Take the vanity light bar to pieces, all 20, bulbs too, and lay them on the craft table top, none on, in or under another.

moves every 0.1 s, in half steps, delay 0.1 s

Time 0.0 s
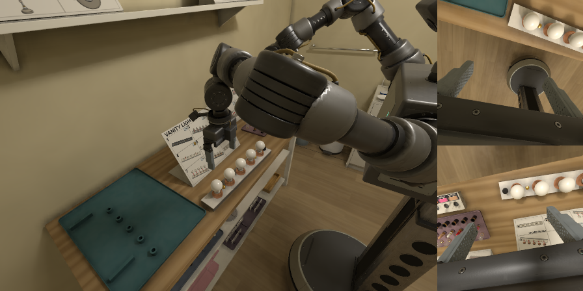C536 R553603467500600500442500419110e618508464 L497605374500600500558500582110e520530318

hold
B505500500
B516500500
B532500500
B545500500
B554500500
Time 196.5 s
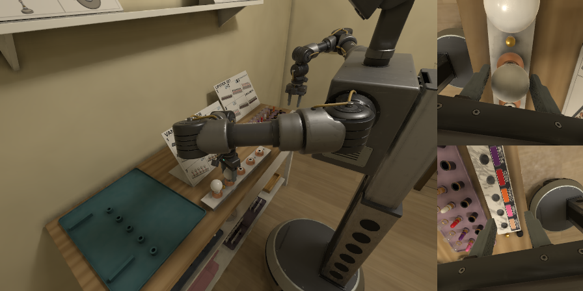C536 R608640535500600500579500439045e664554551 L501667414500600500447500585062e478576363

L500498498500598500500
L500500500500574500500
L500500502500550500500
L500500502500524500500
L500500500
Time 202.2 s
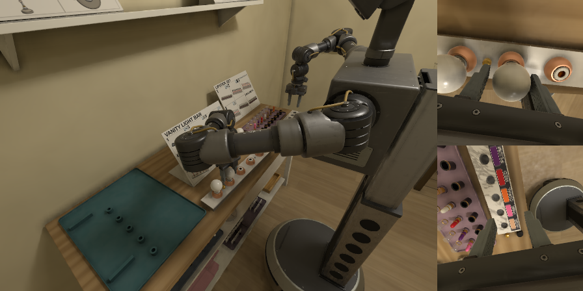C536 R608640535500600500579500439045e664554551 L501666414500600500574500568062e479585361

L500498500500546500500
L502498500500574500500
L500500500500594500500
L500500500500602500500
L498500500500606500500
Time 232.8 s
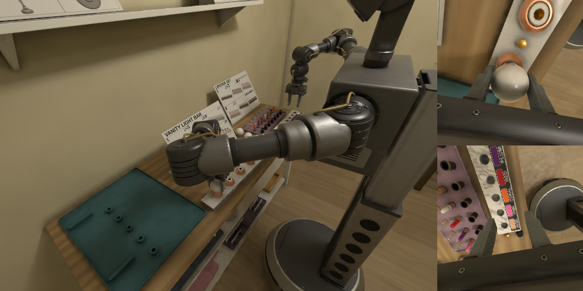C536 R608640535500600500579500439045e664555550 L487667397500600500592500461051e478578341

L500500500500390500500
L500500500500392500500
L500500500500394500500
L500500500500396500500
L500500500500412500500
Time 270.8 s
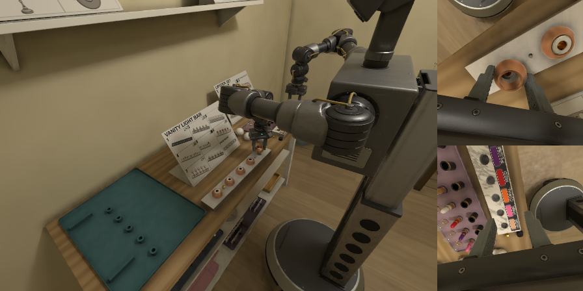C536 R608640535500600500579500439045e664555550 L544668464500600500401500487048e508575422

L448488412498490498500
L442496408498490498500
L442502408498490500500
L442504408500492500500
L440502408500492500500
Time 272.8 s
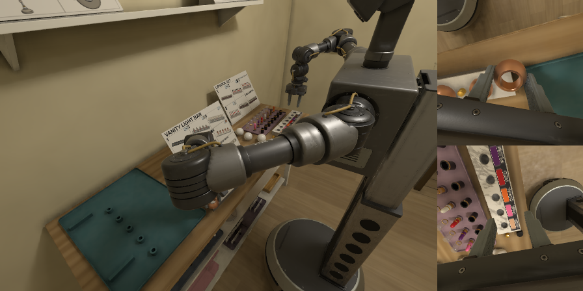C536 R608640535500600500579500439045e664555550 L481665374501600500409501458048e483572318

L434504409498492502500
L438502410498492500500
L436496411500492500500
L434494411500492502500
L432494411500490502500
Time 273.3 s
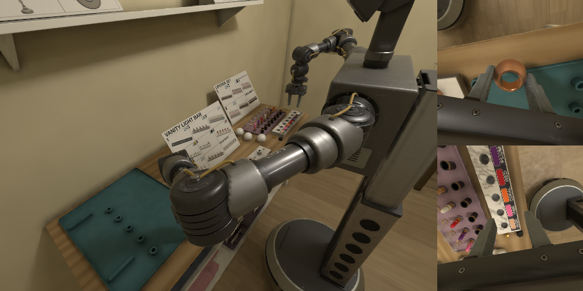C536 R608640535500600500579500439045e664555550 L465666351501600500413501451048e491572302

L432496411500490502500
L432500409500492500500
L432502409498492500500
L434500407498492500500
L438496406498492502500
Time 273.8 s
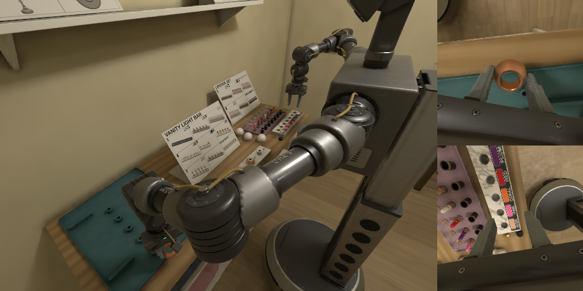C536 R608640535500600500579500439045e664555550 L448665328501600501417501445048e494572297

L440498410500492502500
L441504418498492502500
L447516430498492502500e468500552
L456526443498494502500
L463532455500494502500
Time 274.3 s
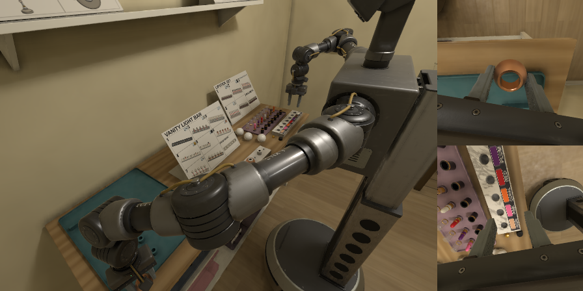C536 R608640535500600500579500439045e664555550 L433667306501600500421501439048e489573305

L473540462500494500500
L476540466498494500500
L480538471
L484530477500498502500
L489520483500498502500
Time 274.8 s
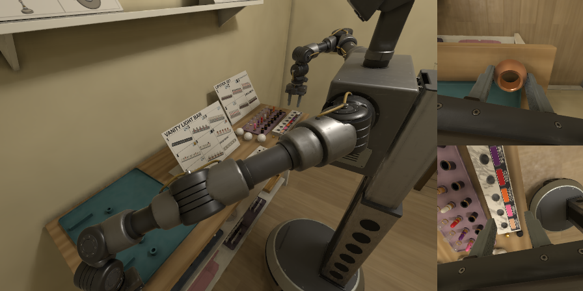C536 R608640535500600500579500439045e664554550 L426675296501600500424500435048e484587321

L495508492
hold
hold
hold
L502504500
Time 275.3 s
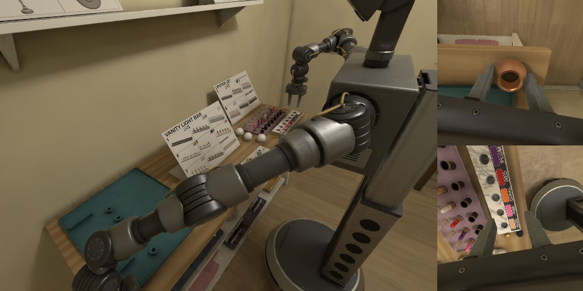C536 R608640535500600500579500439045e664554550 L424678294500600500424500435048e484592323

L502510498
L504516498
L504518498
L504516500
L502512500
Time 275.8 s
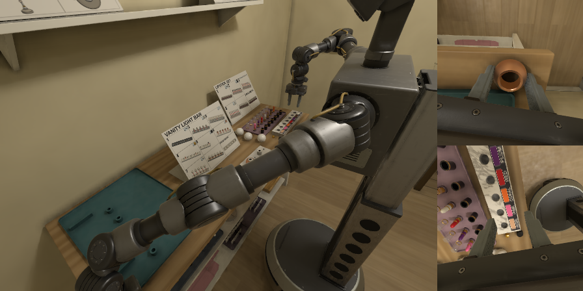C536 R608640535500600500579500439045e664554550 L425681293500600500424500434048e485594323

L500506502
L500504502
hold
hold
L500502500500500500515
L500502500500500500514
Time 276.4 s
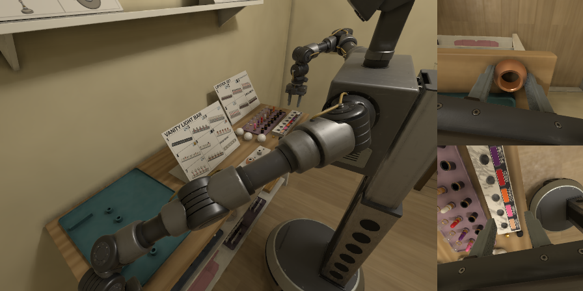C536 R608640535500600500579500439045e664554550 L425682293500600500424500434048e485595323

hold
hold
hold
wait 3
L500496502
L500488502
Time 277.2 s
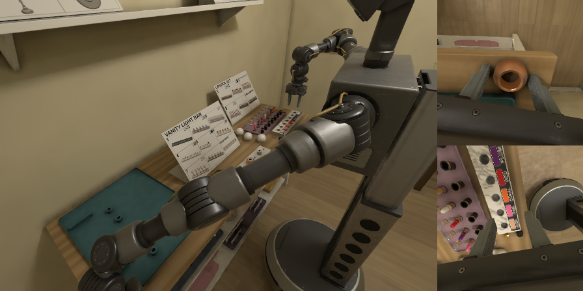C536 R608640535500600500579500439045e664554550 L425683294500600500424500434062e485595323

L500474504
L504460506500500500504
L511450517500502500500
L522446530500504498500
L535448546500508498500
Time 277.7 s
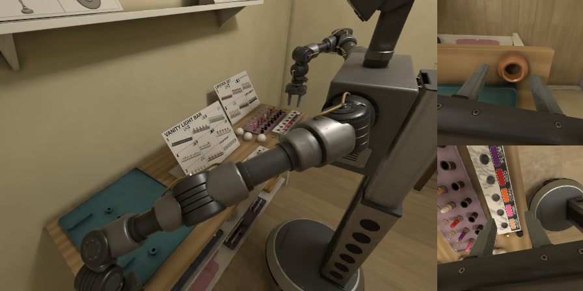C536 R608640535500600500579500439045e664554550 L426676295499600500424500435066e484587320

L546456561500510498500
L553470574500510500500
L558486584500508500500
L562494588500508500503
L562496592502508498500
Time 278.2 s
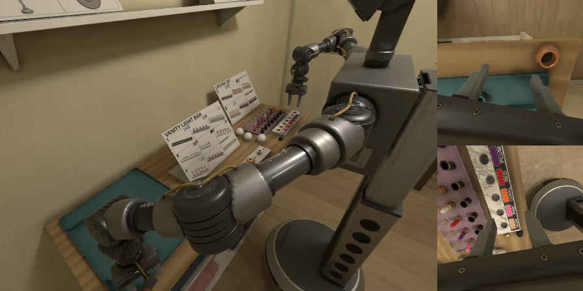C536 R608640535500600500579500439045e664554550 L437666311499600499420499441066e492573300

L564498593502508498500
L564500593502508498496
L564500593500508498500
L562498594500508498500
L562500592502508498500
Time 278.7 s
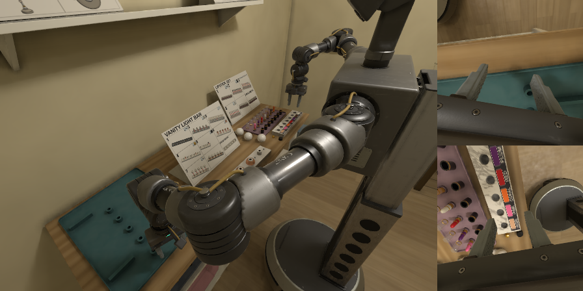C536 R608640535500600500579500439045e664554550 L453665334499600500415499447065e494573297

L562500590502508498500
L564500591500510498500
L564498593500510500500
L564498593500508500500
L564498591500508498500
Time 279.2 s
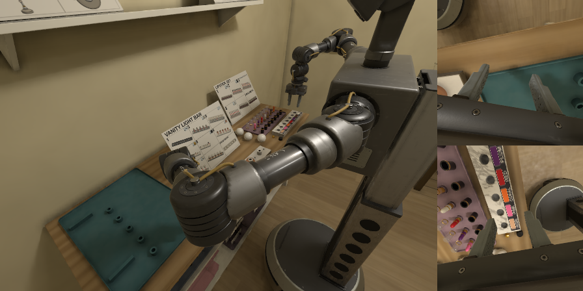C536 R608640535500600500579500439045e664554550 L469665358500600500411499454065e489574306

L560500590500508498500
L558500590502510500500
L560502588502510500500
L562502586500508498500
L564502589500508498500
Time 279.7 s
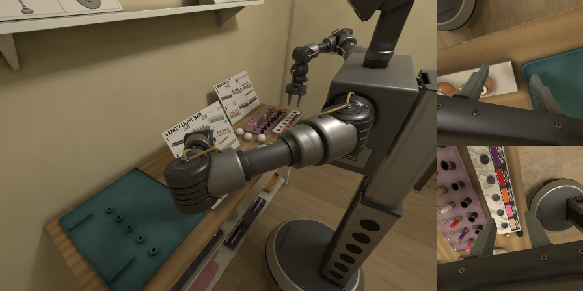C536 R608640535500600500579500439045e664554550 L484665381499600500408499461065e481577324

L566502591500508500500
L564502591500510500500
L562502590500510500504
L560498590500508500500
L560496590500508500500
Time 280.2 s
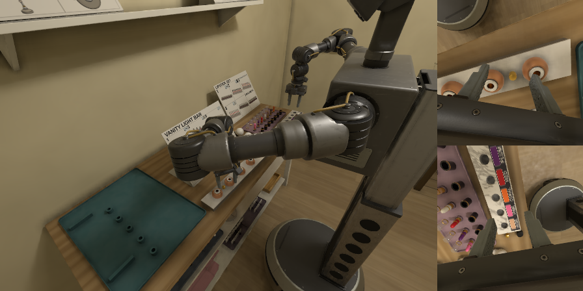C536 R608640535500600500579500439045e664554550 L500666403500600500405500468065e477581351

L562498590500508500497
L564502593500510500500
L566504593500510500500
L564502591502508500507
L560504584502508500500
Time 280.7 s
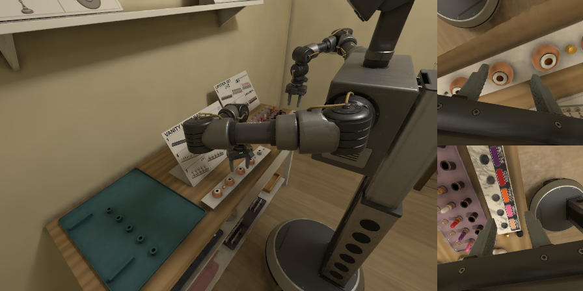C536 R608640535500600500579500439045e664554550 L516666427500600499403499475066e482583381

L555508578500508498500
L546512565500508498500
L536514555502506500500
L523512538
L516508523500502500500
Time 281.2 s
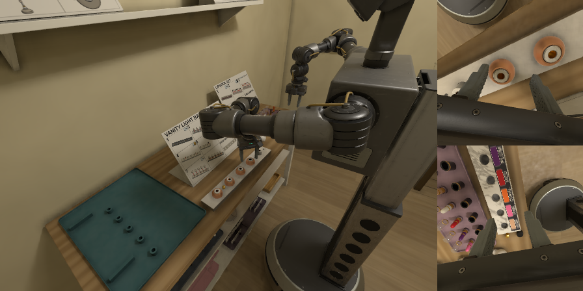C536 R608640535500600500579500439045e664554550 L529668445500600500402500482066e492586401

L507504511500502500500
hold
hold
hold
L498504500
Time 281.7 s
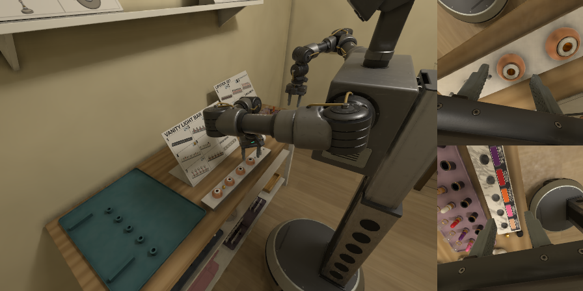C536 R608640535500600500579500439045e664554550 L531669448500600500401500483066e494587404

L496510502500500500503e500492502
L496520500e500486504
L496524500e500486504
L496524498e500492504
L498520498500500500503
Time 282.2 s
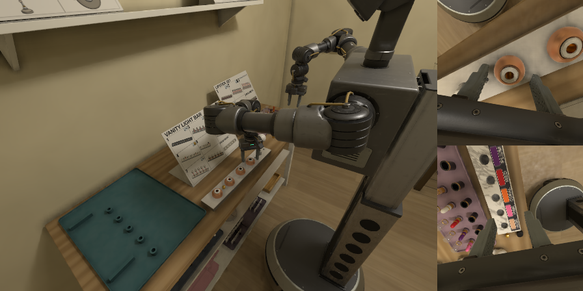C536 R608640535500600500579500439045e664554550 L530673449500600500401500483066e494585405

L500516498500500500503e502494504
L500510500502500500495
hold
hold
hold
